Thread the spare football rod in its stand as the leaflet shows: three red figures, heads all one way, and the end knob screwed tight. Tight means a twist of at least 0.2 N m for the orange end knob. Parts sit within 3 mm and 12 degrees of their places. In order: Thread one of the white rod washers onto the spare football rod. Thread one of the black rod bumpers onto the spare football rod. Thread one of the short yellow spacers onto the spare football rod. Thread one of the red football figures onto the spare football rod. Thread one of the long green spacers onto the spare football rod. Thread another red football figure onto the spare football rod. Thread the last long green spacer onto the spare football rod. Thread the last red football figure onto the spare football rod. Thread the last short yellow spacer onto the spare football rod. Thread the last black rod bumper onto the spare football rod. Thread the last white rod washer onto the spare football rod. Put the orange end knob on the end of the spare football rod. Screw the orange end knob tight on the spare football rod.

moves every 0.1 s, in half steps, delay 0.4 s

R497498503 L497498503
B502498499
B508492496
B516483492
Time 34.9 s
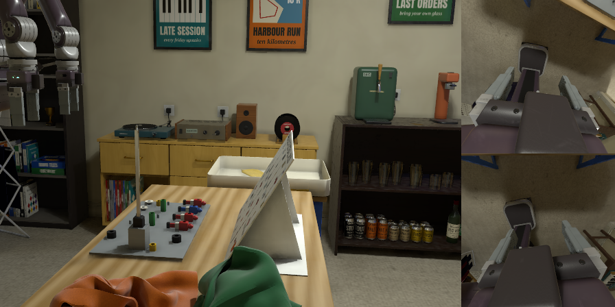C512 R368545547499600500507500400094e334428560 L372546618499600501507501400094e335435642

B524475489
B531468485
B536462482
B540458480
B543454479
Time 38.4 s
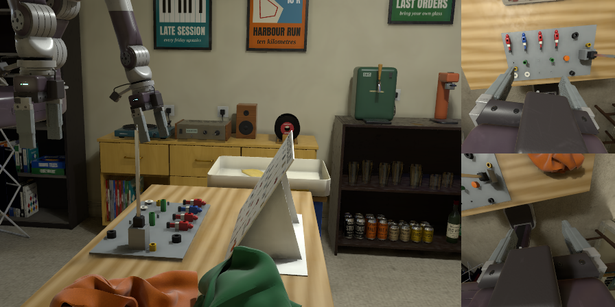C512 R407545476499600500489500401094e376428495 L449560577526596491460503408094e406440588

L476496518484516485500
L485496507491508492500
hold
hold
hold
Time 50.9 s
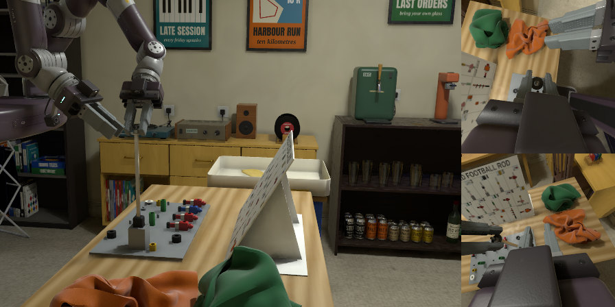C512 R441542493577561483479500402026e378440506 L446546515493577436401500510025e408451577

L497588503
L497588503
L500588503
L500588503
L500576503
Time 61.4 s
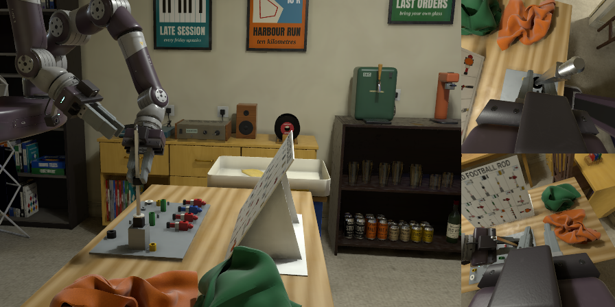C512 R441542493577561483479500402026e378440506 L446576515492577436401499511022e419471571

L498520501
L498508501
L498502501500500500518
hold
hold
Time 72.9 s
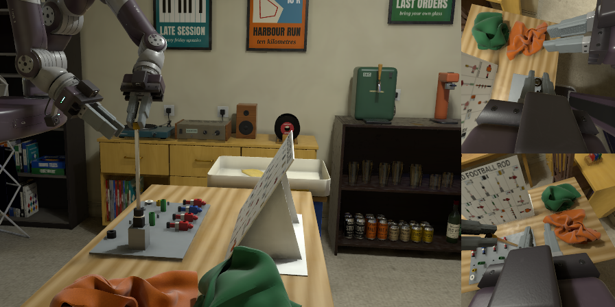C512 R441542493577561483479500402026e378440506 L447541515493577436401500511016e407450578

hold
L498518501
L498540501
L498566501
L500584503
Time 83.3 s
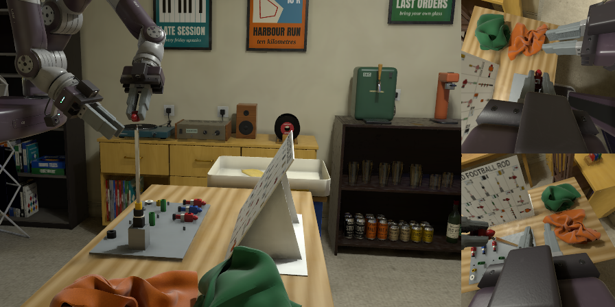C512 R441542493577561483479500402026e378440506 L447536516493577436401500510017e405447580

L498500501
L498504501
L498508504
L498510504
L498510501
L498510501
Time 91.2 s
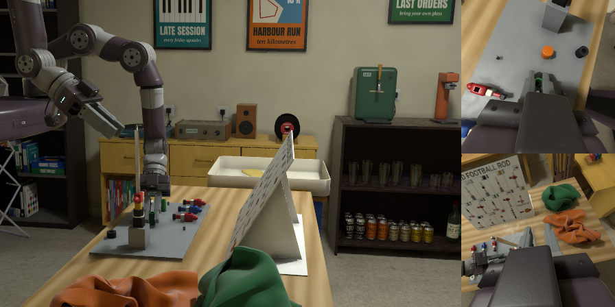C512 R441542493577561483479500402026e378440506 L448613553504577436400500493016e433501593

L496400477500506500500
L497396469498508501500
L497398466498508501500
L498398464498510501500
L497396463498510501500
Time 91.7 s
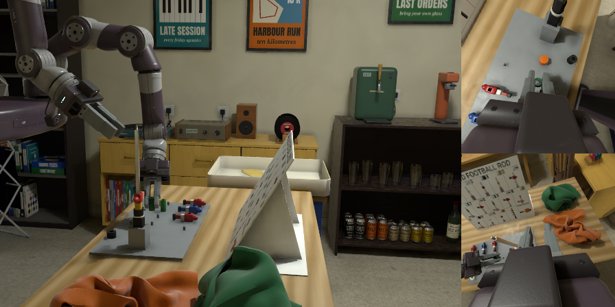C512 R441542493577561483479500402026e378440506 L448600552505577436400500493016e430488592

L497396463498508501500
L497398466500508500500
L495396464500510500500
L497398463498510501500
L499402462498508501500
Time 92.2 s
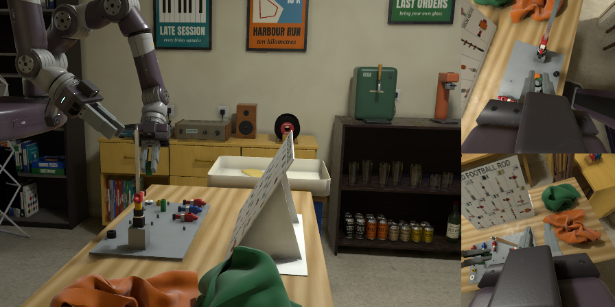C512 R441542493577561483479500402026e378440506 L448572543500577436400501500016e421464589

L497414457498508501500
L495434451500508500500
L493456443
L493474440
L492490448
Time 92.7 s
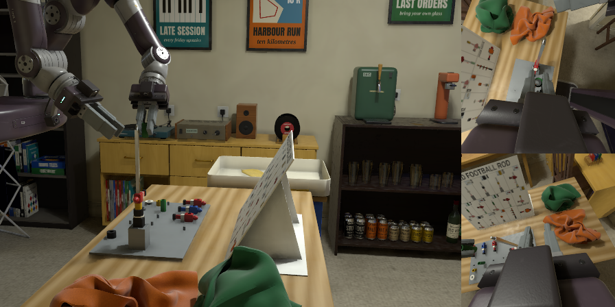C512 R441542493577561483479500402026e378440506 L448545533496577436400501507016e408448587

L494498463
L496502480
L496500490
hold
hold
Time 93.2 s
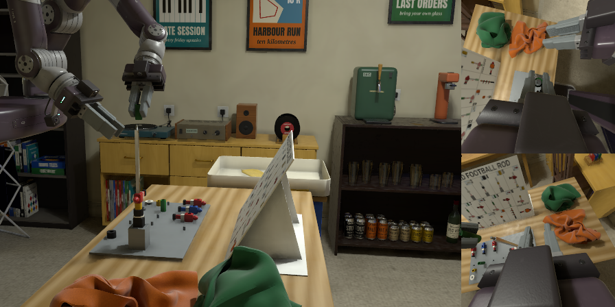C512 R441542493577561483479500402026e378440506 L447535519494577437401500510016e404446581

hold
hold
hold
L498498504
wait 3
L497502500
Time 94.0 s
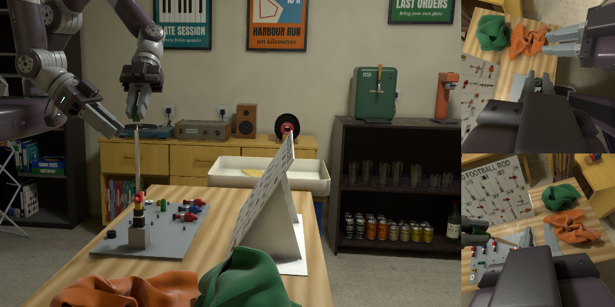C512 R441542493577561483479500402026e378440506 L446535515494577436401501510016e404447580

L497506500
L499508498
L499508498
L497510500
L497510500
L498510501
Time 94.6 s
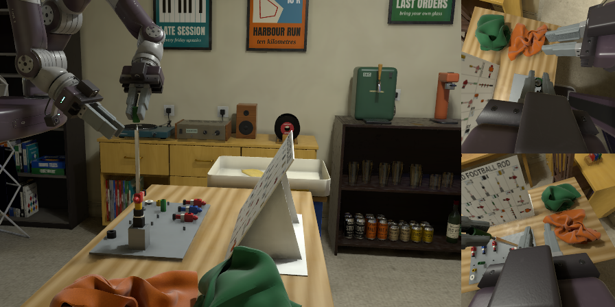C512 R441542493577561483479500402026e378440506 L446536515494577436401500510016e404447579

L497508503
L497508503
L498510501
L498508501
hold
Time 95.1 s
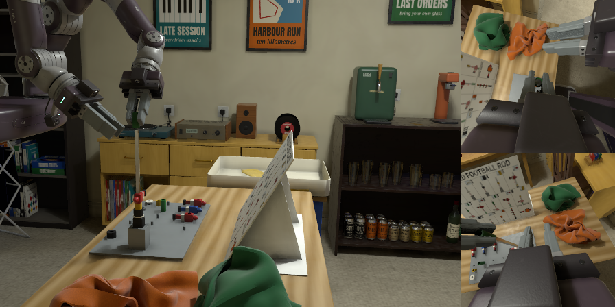C512 R441542493577561483479500402026e378440506 L446539515494577436401500510016e406449578

L497500503
hold
hold
L498518501
L498542501
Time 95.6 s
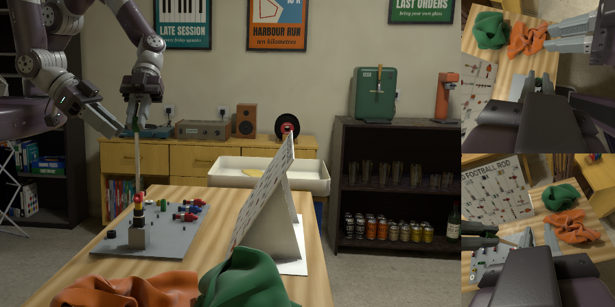C512 R441542493577561483479500402026e378440506 L446542515494577436401501510016e407450578

L498568501
L500586503
L498596501
L498596501
L498586501
L498572504
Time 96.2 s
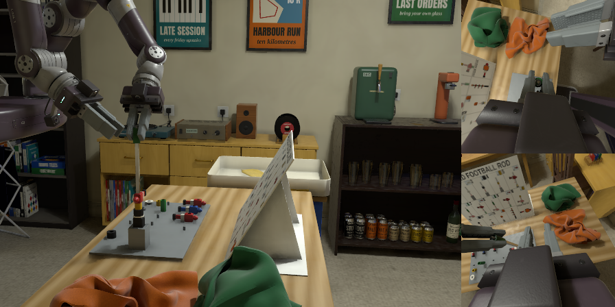C512 R441542493577561483479500402026e378440506 L446551515493577436401500511016e410455576

L498546504
L498524501
L498510501
L498504501499500498517
hold
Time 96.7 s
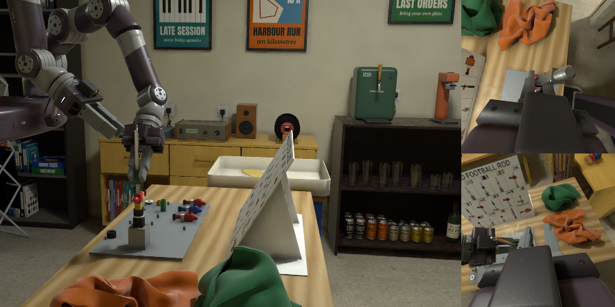C512 R441542493577561483479500402026e378440506 L446575515493577436401500511016e419471571

L497498503500500500500
L497498503
hold
hold
L501496523
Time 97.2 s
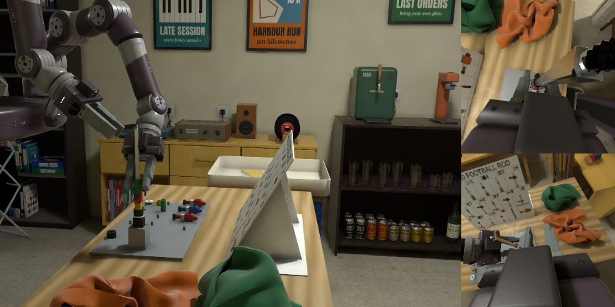C512 R441542493577561483479500402026e378440506 L447579515494577436401501510033e420475570

L504492544
L512496563500496500500
L519504571500488500500
L520506554500476500500
L516508534500468500500
L518512527500462500500
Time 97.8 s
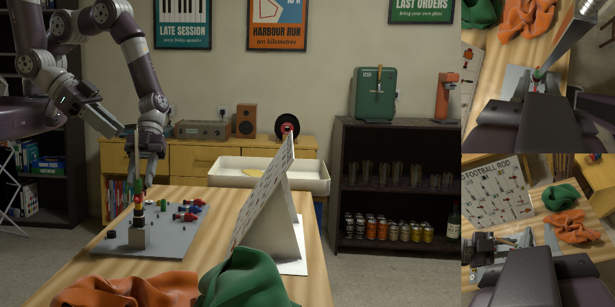C512 R441542493577561484479500402026e378440506 L447578521494577436401501510033e421473573

L521516527500460500500
L523518530500462500500
L525520532502462499500
L525518532502460499500
L522518531500462500500
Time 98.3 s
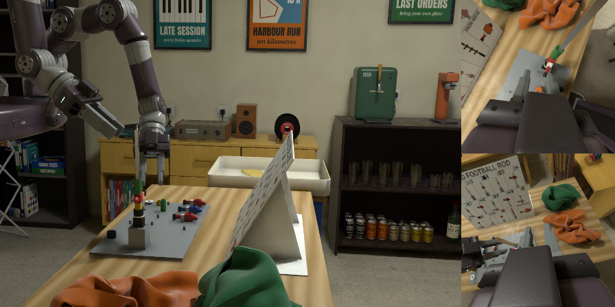C512 R441542493577561483479500402026e378440506 L453581533511576436401500483033e422472580

L522518531500462500500
L523518533500460500500
L523518533502460499500
L523518533502460499500
L522518531500462500500e504516489
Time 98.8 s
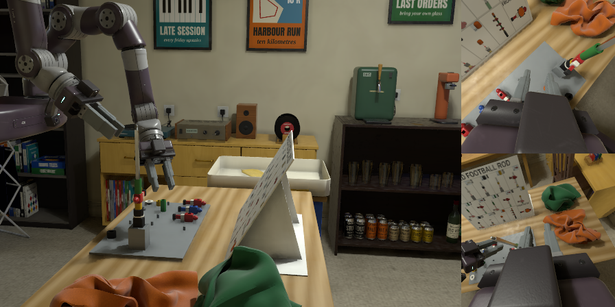C512 R441542493577561483479500402026e378440506 L460586541532577444414500449033e421476581

L520518533499462498500e502516487
L522518534500460497500e501518489
L522518534502460499500e501518486
L522516534500460500500
L520518533500460500500
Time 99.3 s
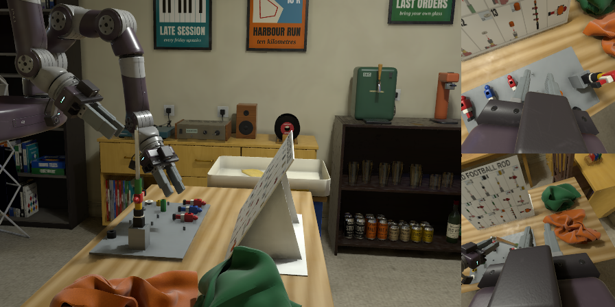C512 R441542493577561483479500402026e378440506 L466592550550577460438499422033e421480580

L520518533502462499500
L518516532502464499500
L512512524499472498500
L507506515499482498500
L505502509502490499500
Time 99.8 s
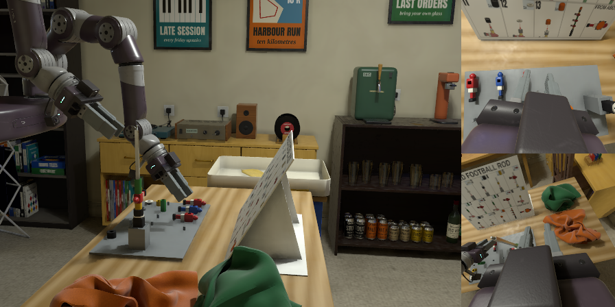C512 R441542493577561483479500402026e378440506 L472598559561577481470500405033e422485578

L501500504502494499500
hold
hold
hold
hold
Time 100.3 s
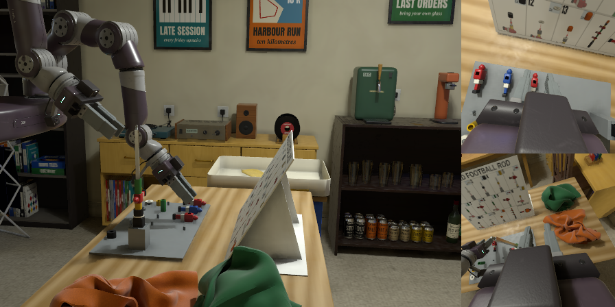C512 R441542493577561483479500402026e378440506 L475600564564577493489500401033e423489576

L501516504
L502536506
L501548504
L498550501
L498538501
L497522500
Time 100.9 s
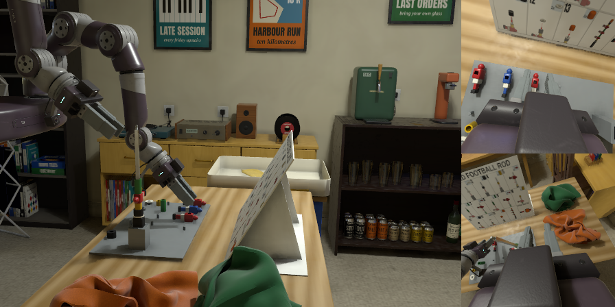C512 R440542493577561483479500402026e378440506 L475603565564576494490500401033e423490575

L497510500
L498504501
L498500501
hold
L498500501498500501477
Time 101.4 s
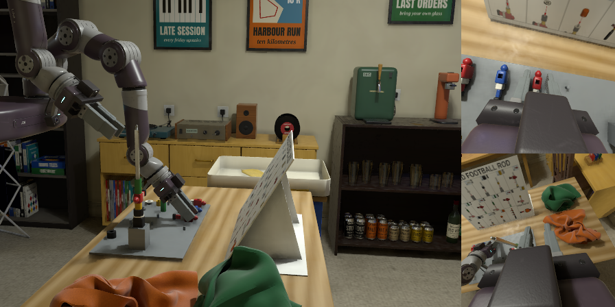C512 R441542493577561483479500402026e378440506 L476613565564576494490500401033e425501575

hold
hold
hold
hold
hold
L498480501
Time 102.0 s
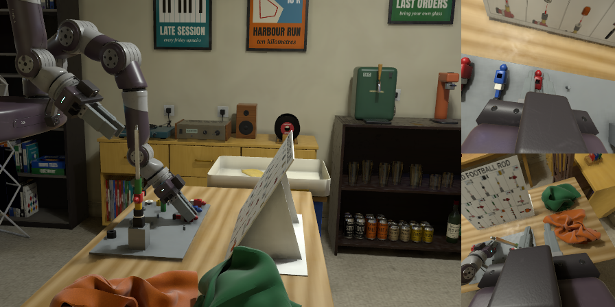C512 R441542493577561483479500402026e378440506 L476614565564577493490500401016e425502575

L497458500
L493432495500502500500
L491420489502504499500
L490432485502516499500
L489452481500530500500
L485454476500536500500
L481448472500538500500
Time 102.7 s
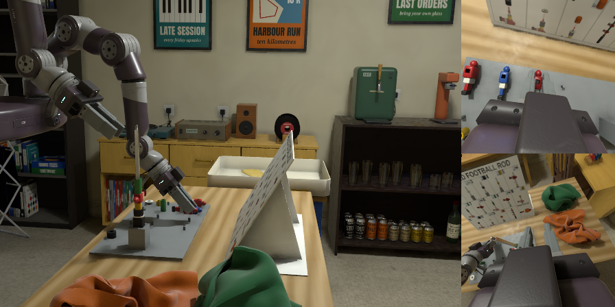C512 R441542493577561483479500402026e378440506 L475606564564577493489499401017e424494575

L479444470498538501500
L477442470498538501500
L477442470500538500500
L477442470500536500500
L477442470500538500500
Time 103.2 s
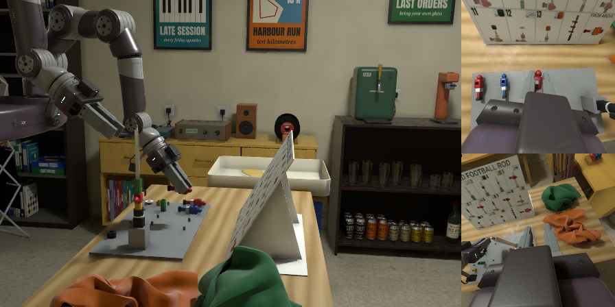C512 R441542493577561483479500402026e378440506 L472590558561576477465501407017e420479579

L477442470500538500500
L477442470498538501500
L475442468498538501500
L475444471498538501500
L475444471500538500500
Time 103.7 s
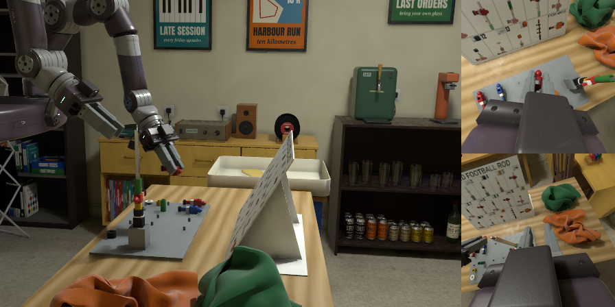C512 R441542493577561483479500402026e378440506 L466575550550576459435501424017e415466583

L475442471500538500500
L474442473498538501500
L474444473498538501500
L474444473500540500500
L473448475500540500500
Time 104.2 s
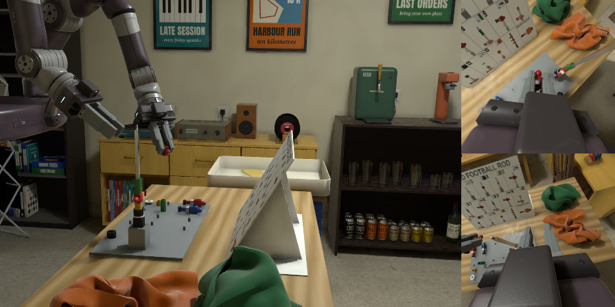C512 R441542493577561483479500402026e378440506 L460560542533576444413501450017e411454586

L476454478500538500500
L480466480501538502500
L483474480501536502500
L483474475498526501500
L481472466498516501500
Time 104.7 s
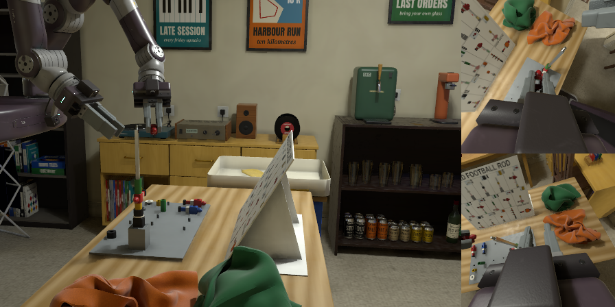C512 R441542493577561483479500402026e378440506 L453545535512576437401501483017e407446587

L482476452
L484482442499502498500
L487494448
L491500463
L496502480
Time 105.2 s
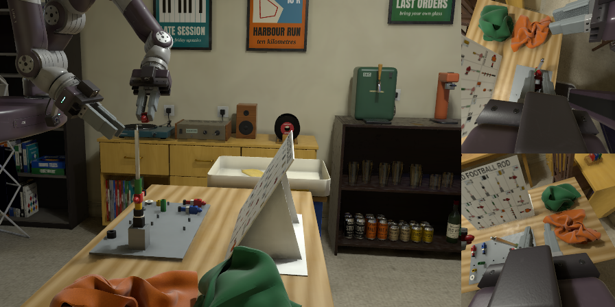C512 R441542493577561483479500402026e378440506 L449537528494577436400500510017e406446585

L498500491
hold
hold
hold
L497500503
